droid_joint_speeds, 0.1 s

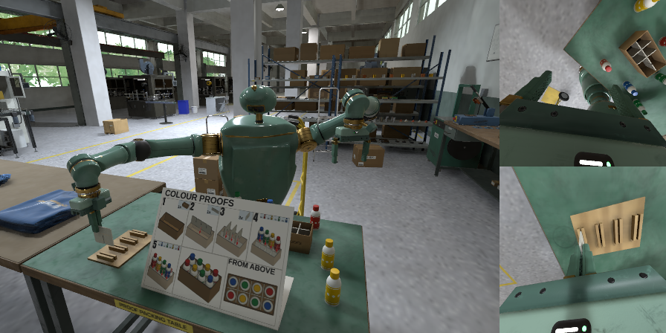R joints 114 72 -102 58 -124 113 -112, 478 -632 973, 0 0 -100, -86 50 0, 2. L joints 149 51 -115 103 163 -121 89, 448 274 1147, 0 0 -100, 0 -100 0, 110. Torso joints 267. Base. Camera 1319 -252 1432, -94 16 -31, 17 99 -1

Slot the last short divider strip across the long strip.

[0.54, 0.35, -0.04, 0.87, -0.47, 0.66, 0.14, 0.96, 0.01, 0.00, 0.00, 0.01, 0.00, 0.00, 0.01, 0.00, 0.000, 0.000, 0.000, 0.00]
